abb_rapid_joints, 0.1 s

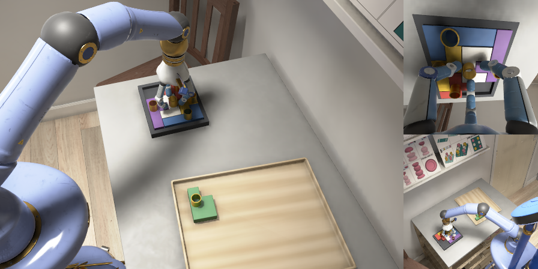R joints -33 51 9 72 -5 62 -116, 494 347 50, -9 -2 -100, -91 40 7, 40, tips 0 -28 146, 25 14 146, -24 14 146. Torso joints 544. Base. Camera 393 -410 864, 15 59 -79, 97 -24 1
MoveAbsJ [-32.8,51.5,8.5,71.9,-5.0,61.7,-115.6], vmax, fine, tool0;
g_MoveTo 40.5;
Set_thumb [0.0,-28.1,146.4];
Set_index [24.8,13.9,146.3];
Set_middle [-24.4,14.1,146.5];
Set_torso [543.9];
Set_base [0.0,0.0,0.0];

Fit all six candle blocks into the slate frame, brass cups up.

MoveAbsJ [-32.6,50.2,8.8,71.5,-5.0,63.4,-115.6], vmax, fine, tool0;
g_MoveTo 40.2;
Set_thumb [0.0,-28.5,146.3];
Set_index [24.2,13.8,146.4];
Set_middle [-24.5,14.3,146.4];
